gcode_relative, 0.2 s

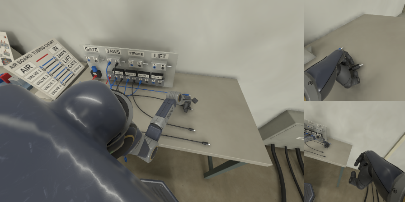R 380 -475 1271, 1 45 -90, 82 51 26, 10, tips 17 29 106, 18 64 108, 6 44 74, -10 40 66, -21 39 59. L 591 273 846, 13 -33 -93, -93 -37 0, 12, tips 17 -28 106, 18 -66 108, 7 -44 74, -10 -40 66, -22 -39 59. Base. Head 50 50. Camera 82 57 1517, 41 49 -77, 77 -64 0

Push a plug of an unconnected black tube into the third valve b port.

T1 G91 G1 X0.0 Y0.0 Z0.0 A0.0 B0.0 C0.0 S9.4
T2 G91 G1 X0.0 Y-0.2 Z-1.1 A-0.3 B0.2 C0.0 S12.7
